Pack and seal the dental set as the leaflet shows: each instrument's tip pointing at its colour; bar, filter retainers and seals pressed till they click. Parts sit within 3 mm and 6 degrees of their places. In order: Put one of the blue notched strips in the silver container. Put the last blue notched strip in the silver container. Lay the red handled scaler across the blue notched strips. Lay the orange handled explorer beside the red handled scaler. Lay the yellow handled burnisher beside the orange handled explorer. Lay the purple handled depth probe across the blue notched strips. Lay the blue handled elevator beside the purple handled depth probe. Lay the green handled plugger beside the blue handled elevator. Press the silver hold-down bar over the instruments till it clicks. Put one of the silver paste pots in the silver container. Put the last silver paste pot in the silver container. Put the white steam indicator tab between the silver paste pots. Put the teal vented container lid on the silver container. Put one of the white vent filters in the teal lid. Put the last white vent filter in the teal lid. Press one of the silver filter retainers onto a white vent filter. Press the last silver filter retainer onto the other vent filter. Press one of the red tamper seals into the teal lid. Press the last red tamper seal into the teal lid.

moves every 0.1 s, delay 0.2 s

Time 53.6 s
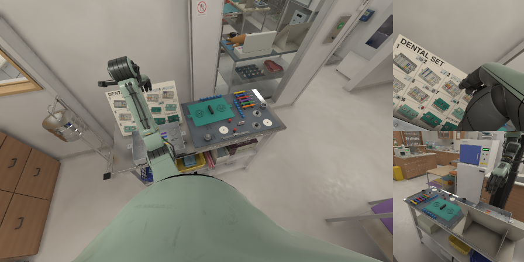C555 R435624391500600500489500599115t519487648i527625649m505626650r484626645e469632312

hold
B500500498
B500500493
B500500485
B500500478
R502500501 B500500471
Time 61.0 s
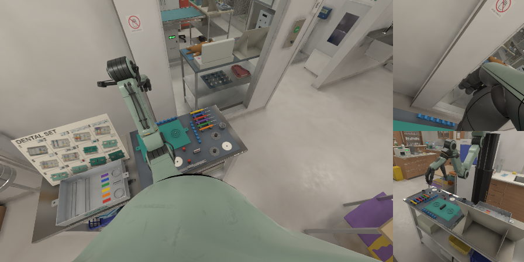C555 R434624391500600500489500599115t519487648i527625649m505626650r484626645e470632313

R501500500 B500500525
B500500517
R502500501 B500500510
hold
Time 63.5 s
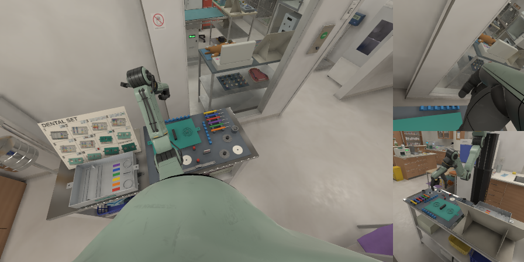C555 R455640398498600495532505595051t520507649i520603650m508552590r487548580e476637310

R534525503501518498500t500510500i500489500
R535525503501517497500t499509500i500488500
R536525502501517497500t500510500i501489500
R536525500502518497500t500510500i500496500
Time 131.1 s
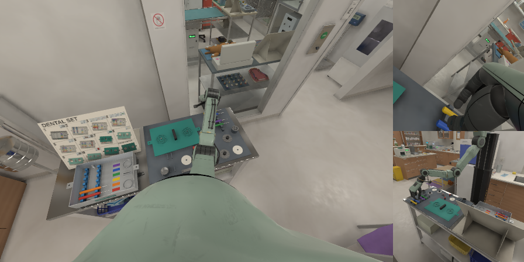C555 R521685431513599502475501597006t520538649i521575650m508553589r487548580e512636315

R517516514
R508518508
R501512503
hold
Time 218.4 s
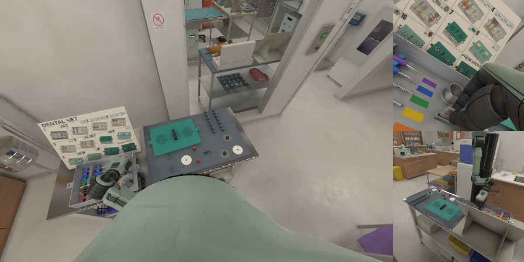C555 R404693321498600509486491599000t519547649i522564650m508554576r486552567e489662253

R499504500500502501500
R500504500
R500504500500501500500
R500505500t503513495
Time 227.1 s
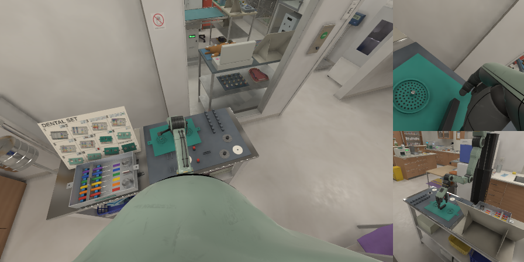C555 R467692386500600500468500595061t519501648i519611650m508552589r486548580e497658278

R500513499
R500511500
hold
hold
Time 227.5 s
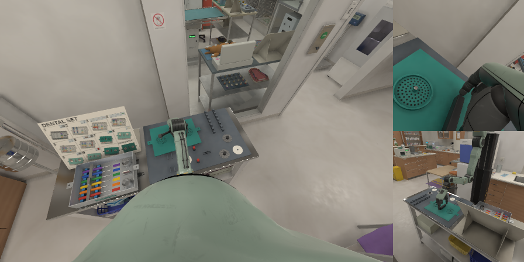C555 R467697386500600500468500595062t519500648i519611650m508552589r486548580e497659277

hold
R500500500
Rt500503500i500499500
Rt500507500i500496500
Rt500510500i500492500
Rt500506500i500490500
Rt500505500i500496500
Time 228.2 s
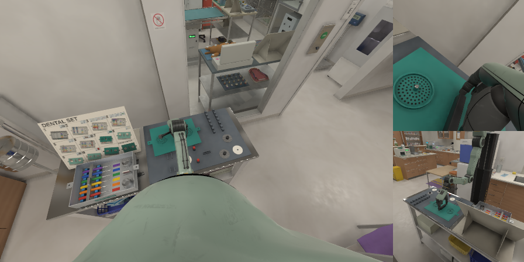C555 R467698386500600500468500595059t519503648i519610650m508552589r486548580e497659276

Rt500505500i500496500
Rt501518500i501484500m500500497r500500497
Rt502531497i503471497m500500496r500500496
Rt502535495i503467496
Rt502535494i503465495m500500496r500500496
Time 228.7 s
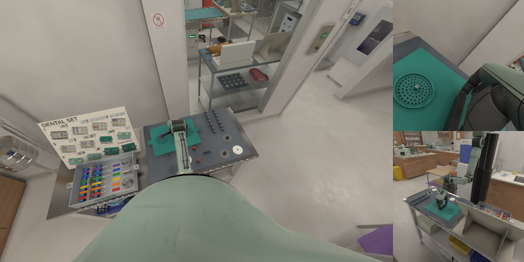C555 R467698386500600500468500595049t519510649i519604650m508552588r486548578e497659276

R500498500m500500496
R500490500i504465495m500500496r500500497
R501478500t502533495i504467496m500500496r500501497
R502465495t502530496i504470497m500500496r500501497
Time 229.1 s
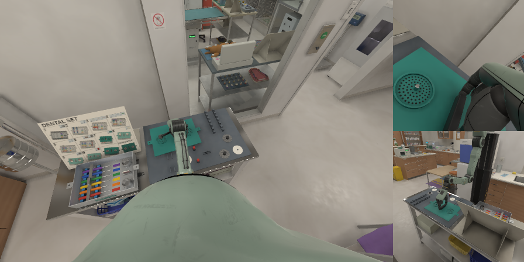C555 R467698386500600500467500595048t519511649i519603650m508553583r486548574e497659276

R504460485t501527497i502473497r500501497
R509468470t502524498i502476498m500500497r500501497
R512480458t501522498i501477498m500501497
R509491451499501500500i502478499r500501498
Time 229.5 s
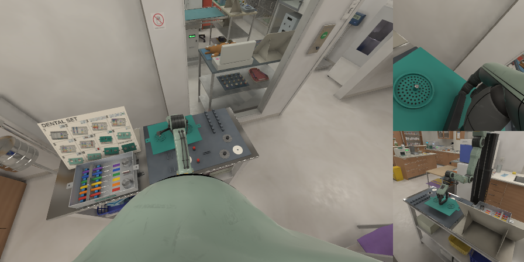C555 R468683381500600501468499595048t519511649i520604650m508553578r486550570e497659276

R503497449r500502499
R489499452t502527497i503474498
R475499458t502530496i503470497
R463500466499500500500t502532496i502468496
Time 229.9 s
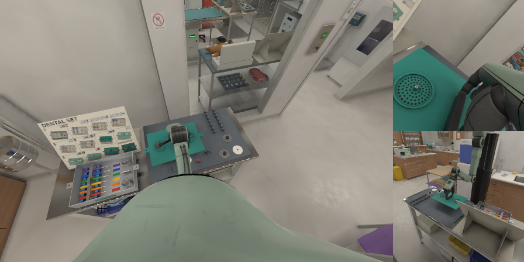C555 R471680360500600501469499595049t519511649i520604650m508554576r486551568e500663260

R456500473499501500500i502468496
R452500478
R452499479
R452499479t502531496i503470497
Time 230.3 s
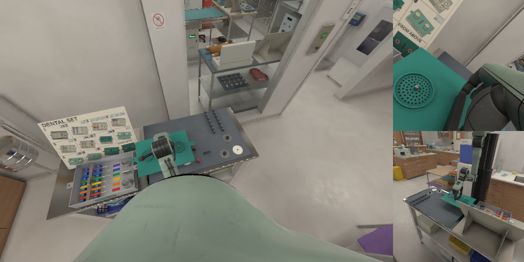C555 R454680346501600501470499595048t519511649i519603650m508554576r486552568e501663250

R452498480
R453498480499501501500
R453499479t502530496i503471497
R452499480500500501500
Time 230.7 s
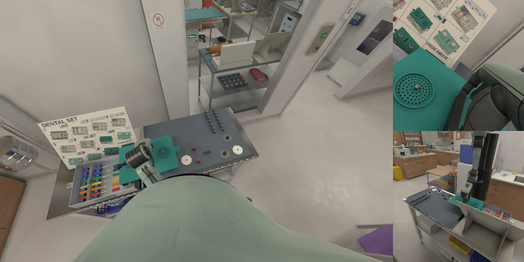C555 R433680337501600501470500595048t519511649i519603650m508554576r486552568e498663253

R452498480t502529496
R453498479
R453499479
R453499480499501501500t502528496i503472497
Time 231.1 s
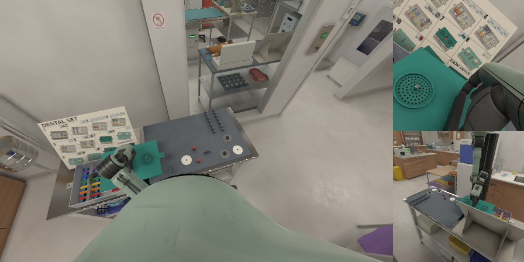C555 R411680328500600501471500596048t519511649i519603650m508554576r486552568e489662256

R454498481
R458498482
R463499483t501527497i502473497
R473501488t501526497i502474497
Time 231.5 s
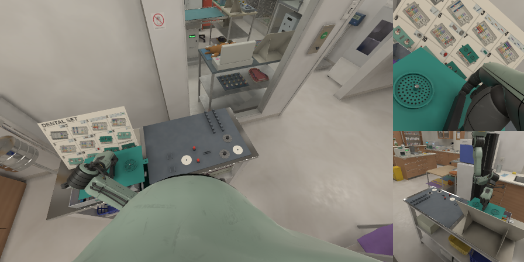C555 R390681319500600500472500596048t519511649i520603650m508554576r486552568e476659259

R483502492i502474498
R492501496t501525497i502475498
Rt501524498i502476498
hold
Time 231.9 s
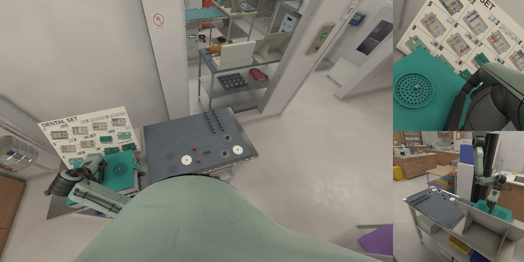C555 R379682314500600500472500596048t519511649i520603650m508554576r486552568e468656259

hold
Rt502527497i502473498
Rt502530496i503471497
R500500500t502531496i503469497
R500502500501500499500i503469496
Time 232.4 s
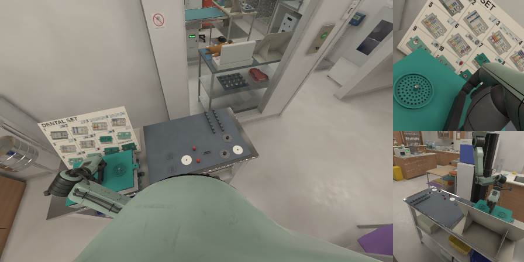C555 R379682314500600500472500596049t519511649i519603650m508554576r486552568e468656259

R500504499
R500504499
R500504500
R500503500
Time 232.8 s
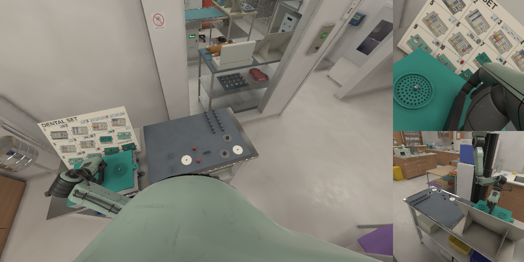C555 R379683314501600501472500596048t519511649i520603650m508554576r486552568e467656259

R501503500i502471497
R501503500
R500502500
hold
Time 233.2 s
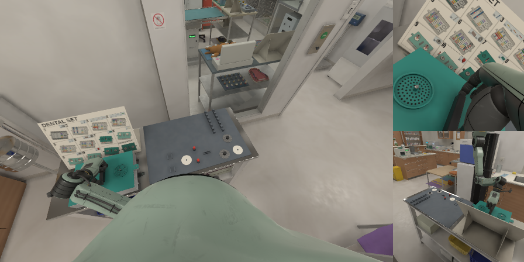C555 R379686314501600501472500596048t519511649i520603650m508554576r486552568e468657259

hold
Rt501515499i501485499
Rt500501500i500500501
R500499500t500499500i500501500
hold
R500498500t500499500i500500499
R500496500i500501500
